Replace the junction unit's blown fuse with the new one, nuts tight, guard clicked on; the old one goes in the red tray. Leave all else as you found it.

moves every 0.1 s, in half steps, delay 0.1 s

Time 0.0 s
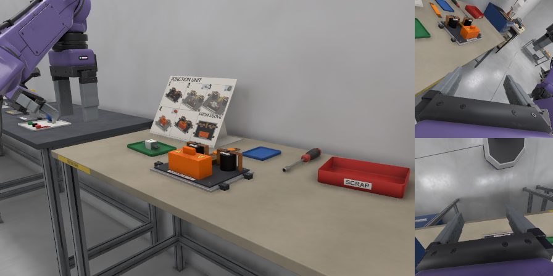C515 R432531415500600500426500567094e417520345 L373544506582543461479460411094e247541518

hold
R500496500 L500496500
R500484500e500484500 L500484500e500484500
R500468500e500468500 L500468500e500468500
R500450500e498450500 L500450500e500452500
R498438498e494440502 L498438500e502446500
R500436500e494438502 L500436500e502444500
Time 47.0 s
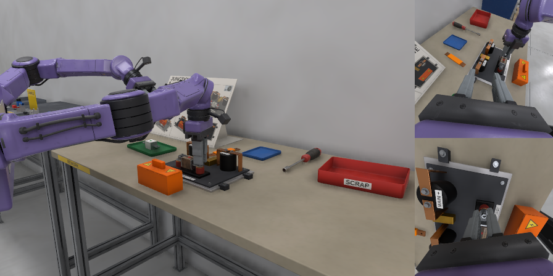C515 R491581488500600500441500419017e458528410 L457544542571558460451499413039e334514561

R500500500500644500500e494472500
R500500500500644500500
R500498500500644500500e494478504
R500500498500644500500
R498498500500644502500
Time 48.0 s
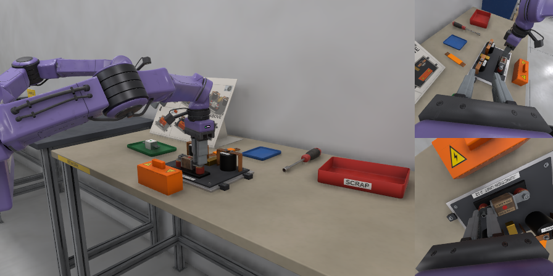C515 R491581488500600500467500594017e454515413 L457544542571558460451499413039e334514561

R500500500500644500500
R500498500500644500500e485476511
R500500500502644500500
R500498500502642500500
R500500500500634500500
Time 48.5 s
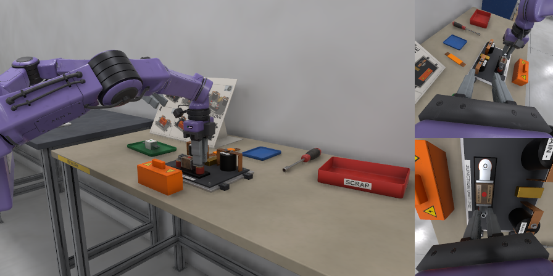C515 R491581488500600500569500572017e450510416 L457545542571558460451499413039e334514561

R500498500500594500500
R500498500500548500500e496494504
hold
R500500498
hold
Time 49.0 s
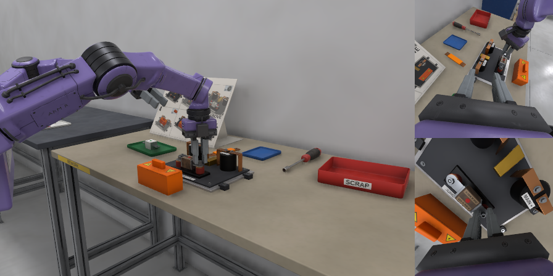C515 R491581488500600500596500527017e449508417 L457544542571558460451499413039e334514561

R500500500500500500483
R500500500
hold
hold
R502500500500492498500
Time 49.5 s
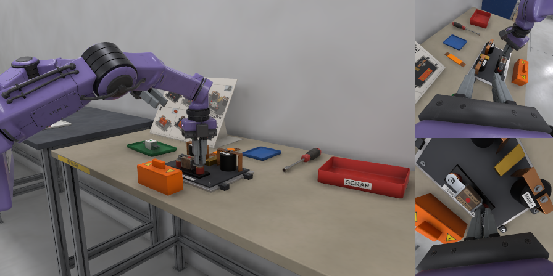C515 R491581488500600500596500527009e449508417 L457544542571558460451499413039e334514561

R502500500500452498500
R502500500500408500500
R502500500500374500500e519524485
R502500500500364500500
R502500500500360500500
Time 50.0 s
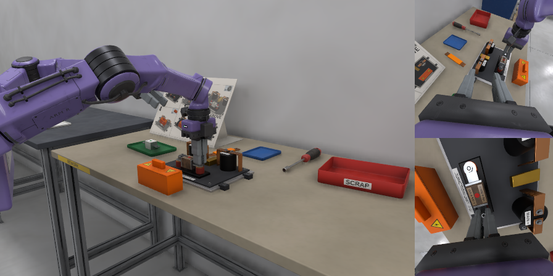C515 R491581488500600500551500586009e451511415 L457544542571558460451499413039e334514561

R502500500500360500500e517526487
R500500500500360500500
R500500500500360500500
R500500500500360500500e514528491
R500500500500362500500
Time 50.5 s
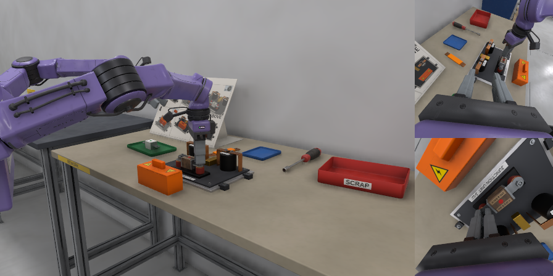C515 R491581488500600500449500586009e454516412 L457544542571558460451499413039e334514561

R500500500500362500500
R500500500500362500500e512532495
R502500500500360502500
R502500500500360500500
R502500500500360500500
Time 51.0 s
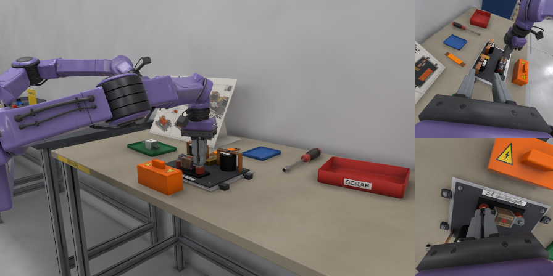C515 R491581488499600500400499509009e457523411 L457544542571558460451499413039e334514561

R502500498500362500500e506526496
R502500498500362500500
R502500498500362500500e506532496
R502500500500360500500
R502500500500360500500
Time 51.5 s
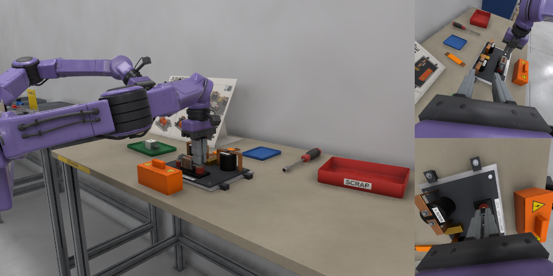C515 R490581488500600500443499418009e458528411 L457545542571558460451499413039e334514561

R502500500502360500500e504528500
R502500500502360500500
R502500500502360500500
R502500500502362498500e502524498
R502498500500362498500
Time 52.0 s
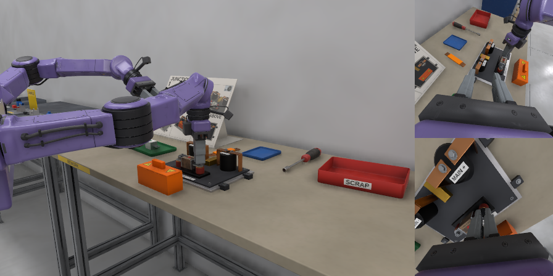C515 R490581488500600500545500411009e458533411 L457544542571558460451499413039e334513561

R502494500500368500500e500526504
R502494500500406500500
hold
hold
hold
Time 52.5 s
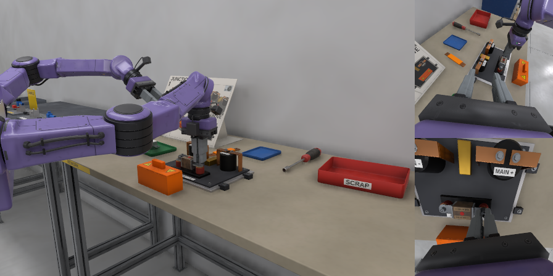C515 R491580488500600500588500453009e458537411 L457544542571558460451499413039e334513561

hold
R500494500
R500486500
R502474494500510500500
R503468486500524500500
R508472470500548500500
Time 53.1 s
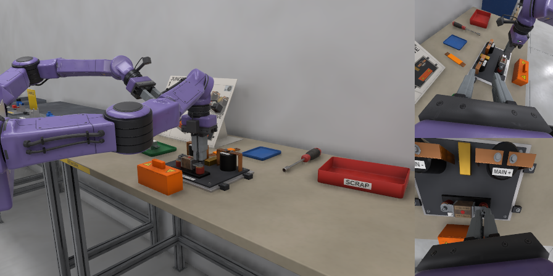C515 R491575486500600500584500446009e458534410 L457545542571558460451499413039e334514561

R510484458500570500500
R515498445500592500500e517486441
R515506439500606502500e517490439
R515512433500614502500e515488433
R515512433500616502500e511482432
